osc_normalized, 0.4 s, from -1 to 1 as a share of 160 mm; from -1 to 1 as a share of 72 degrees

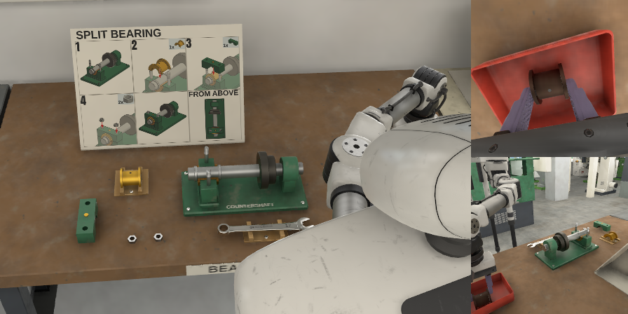R 736 -489 918, 0 0 -100, -35 -94 0, 47. Camera -80 343 1908, 67 -30 -68, -39 -92 3

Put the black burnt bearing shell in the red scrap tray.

[-0.001, 0.005, -0.016, 0.000, 0.000, 0.000, 0.32]
